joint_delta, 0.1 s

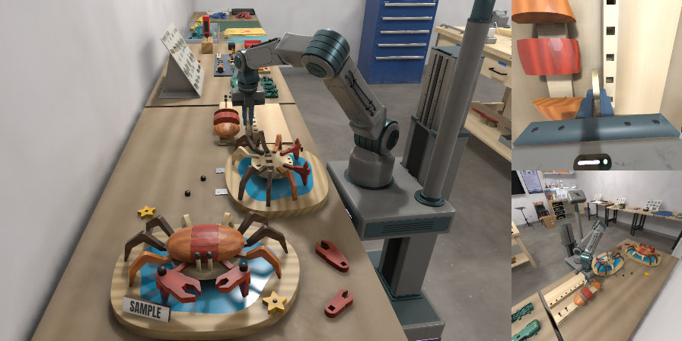R joints 145 -42 94 111 41 67 24, 447 -209 59, -1 -9 -100, -100 0 1, 10. Torso joints 392. Base. Camera 594 1050 593, -12 -86 -50, -99 14 0

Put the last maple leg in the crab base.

R496504493496495506503490 B500500500
